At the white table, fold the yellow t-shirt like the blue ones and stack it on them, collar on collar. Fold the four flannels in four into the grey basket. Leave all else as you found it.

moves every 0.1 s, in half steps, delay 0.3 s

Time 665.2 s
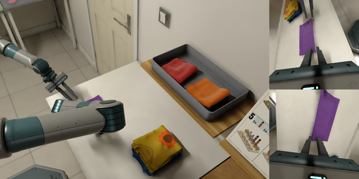C547 R444764430535590526573457553026e479659368 L412762476560575473424543451021e295698529

R490448503487478514500 L453436525511492532500
R490450503487478514500 L455438527511494532500
R492450502487480512504 L457440526510494530503
R492454502489480511500 L461444525510494528500
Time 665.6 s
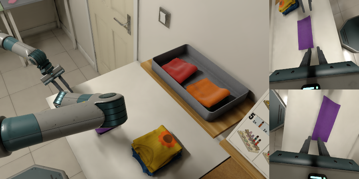C547 R442755430524595521569468565031e480647367 L403751480545587481420531449025e298690533

R492458502490482511500 L465448524509496525500
R494464502492484508500 L468454521506496523500
R496470501492488508500e494462500 L474460517505496519500
R498480501 L482474511
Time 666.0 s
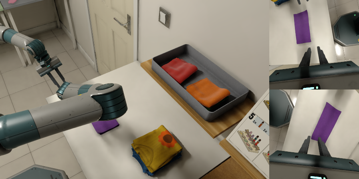C547 R441747431515597517563477574035e480637366 L397742485531594488418520447028e302684535

R498488499497496503504 L491486505502498508504
hold
R499498498500500500497
L501498498502500499497
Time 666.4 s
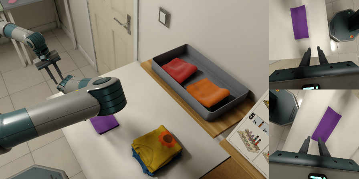C547 R440743431510598514560482578039e479632366 L393737488523597490417514446030e305681537

R499500498
hold
hold
hold
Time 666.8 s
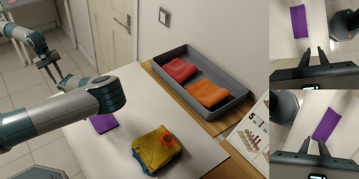C547 R440743431510598514560483578036e479632366 L393737488523597491417514446029e306681537

hold
hold
R501500496 L501498496
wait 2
R499498496 L499498496
hold
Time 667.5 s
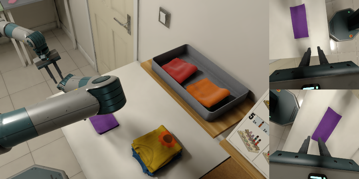C547 R440743431510598514560483578036e479632366 L394737487523597491417515446029e306681537

hold
R502498506500492500504
R504500514498486499500
R506502523496478499500
R507502527494476500500
R508504531494472500500
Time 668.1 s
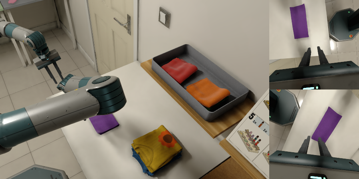C547 R441743432510598514557483580040e479632366 L393737487523597491417515446029e306682537

R508506531494468500500
R509510533494466500500
R509512535492464500505
R510514537491462498500e484510542
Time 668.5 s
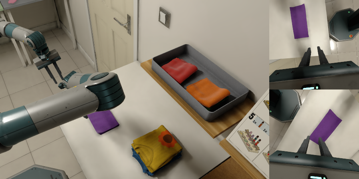C547 R442744437509599512546485588040e477631371 L393737487523597491417515446029e306682537

R508518539491460498504e483512544
R508520539491458498500e483518544
R510524539492456500500e482522542
R510526537490456501500e482528542 Le501492504
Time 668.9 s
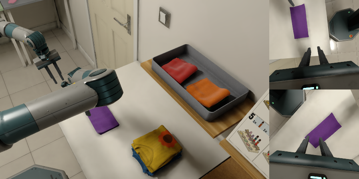C547 R443746443507599508526490596045e475633377 L393737487523597491417515446029e306681537

R509528535489456499500
R507530533491456498500
R507532533494454500505
R507536533496456501500
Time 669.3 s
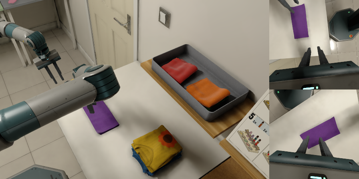C547 R445751450505600504502496600044e472636384 L393737487523597491417515446029e306681537

R507540533497456503500
R506546531499458504497
R503550528499460504500
R504552522499462504500
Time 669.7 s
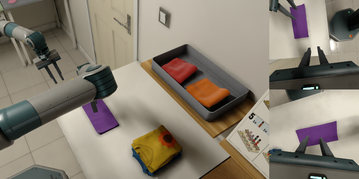C547 R447757457504600501473500596049e469643389 L393737487523597491417515446029e306680537

R502552514499466504500
R500552506501476502500
R498554501
R499552498
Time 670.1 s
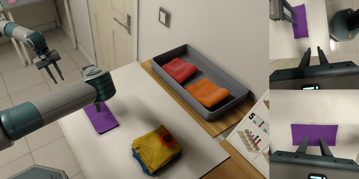C547 R447765461501600500454501589046e468652392 L393737487523597491417515446029e306680537

R499548498
R501532498500500500500
R499516498
hold
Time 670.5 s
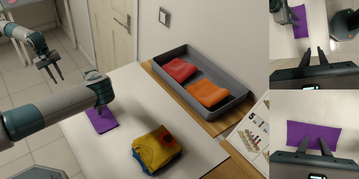C547 R447775461500600500447500585046e467659394 L393737487523597491417515446029e306680537

hold
hold
R499502496
hold
R499504496
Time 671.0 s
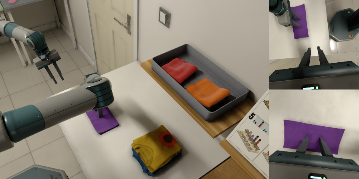C547 R448777462500600500447500585046e466661394 L393737487523597491417515446029e306680537

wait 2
R499502498
hold
R499504498500500500490
R499504496500500500490
hold
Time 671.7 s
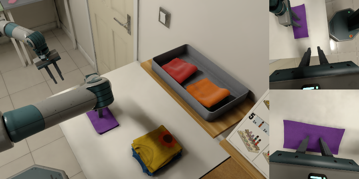C547 R448778462500600500447500585045e466661394 L393737487523597491417515446029e306680537

hold
R499502496500500500493
hold
R499504496500500500492
hold
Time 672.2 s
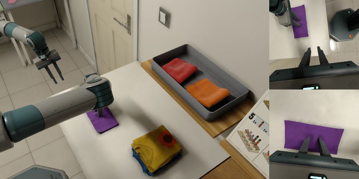C547 R448778462500600500447500585029e466662394 L393737487523597491417515446029e306680537

R499504498500500500492
hold
R499502496500500500493
R499504496
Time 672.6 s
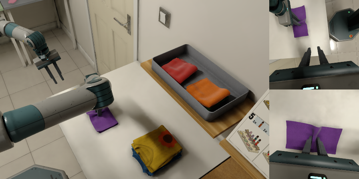C547 R448778462500600500447500585015e466662394 L393737487523597491417515446029e306680537

R499504496500500500494
R499504496500500500494
R499504496500500500495
R499504496500500500495
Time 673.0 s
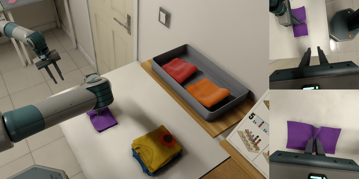C547 R447778462500600500447500585010e466662394 L393737487523597491417515446029e306680537

R499504496500500500495
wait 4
R501488496
R500478494
R500464494
R500456494
R501446496
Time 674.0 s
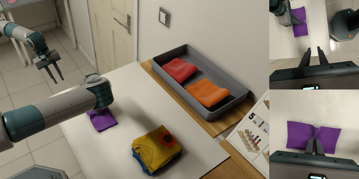C547 R448777462500600500447500585010e466661394 L393737487523597491417514446029e306680537

R501440496
R501434496
R501430496
R501428496
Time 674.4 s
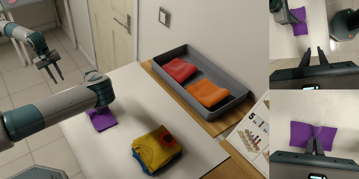C547 R448769461500600500447500585009e468655392 L393737487523597491417515446029e306680537

R501426496
R501426496
R501428496e502450491
R501430496
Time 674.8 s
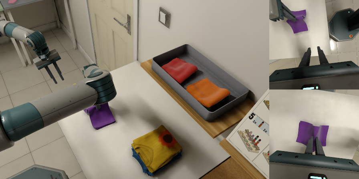C547 R448759461500600500447500585009e469647390 L393737487523597491417515446029e306680537

R499434496
R499438496
R499444496
R499452496
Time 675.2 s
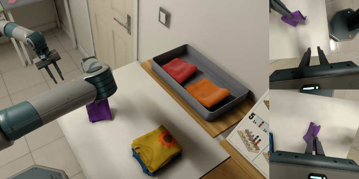C547 R448747461500600500447500585009e470639388 L393737487523597491417515446029e306680537

R499460496
R499472498
hold
hold
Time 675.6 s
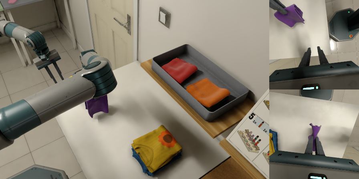C547 R448739460500600500447500585009e470634386 L393737487523597491417515446029e306680537

hold
hold
hold
hold
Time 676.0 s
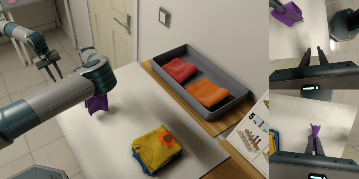C547 R448736460500600500447500585009e470633386 L393737487523597491417515446029e306680537

hold
R499494496 L499494498
R499484496e499490502 L499486498e502488499
R499470496e499476502 L499472498e502474499
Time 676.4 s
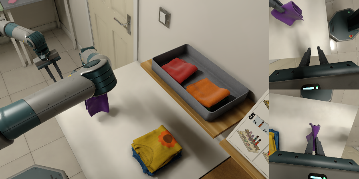C547 R448736460500600500447500585009e470633386 L393737487523597491417515446029e306680537

R499454498e499460502 L499456496e502458499
R499442498e499450502 L499442496e502448499
R499430498e500442500 L499430496e504440501
R499432496e500442500 L499432496e502440501
